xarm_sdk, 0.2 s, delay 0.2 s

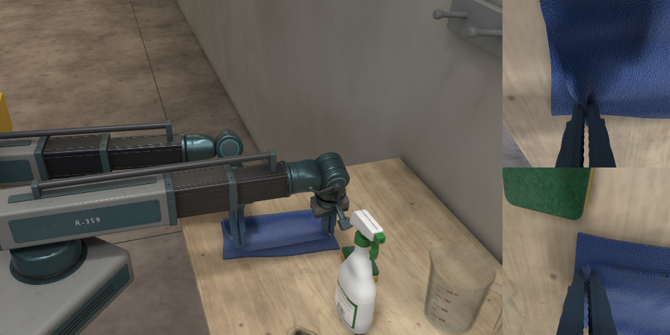R 529 -585 28, 32 9 -94, -65 75 -15, 4. L 384 -417 29, -24 -24 -94, 69 -73 1, 4. Camera -426 -913 880, 72 41 -56, 49 -87 -1
right.set_servo_cartesian([529.5, -585.3, 28.1, -171.1, 17.2, -136.6])
right.set_gripper_position(42)
left.set_servo_cartesian([384.0, -417.3, 29.1, 179.3, 19.7, 43.1])
left.set_gripper_position(43)

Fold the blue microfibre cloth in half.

right.set_servo_cartesian([533.2, -575.0, 57.1, -154.3, 24.4, -133.2])
right.set_gripper_position(0)
left.set_servo_cartesian([398.1, -403.8, 56.6, 179.2, 34.4, 42.3])
left.set_gripper_position(0)
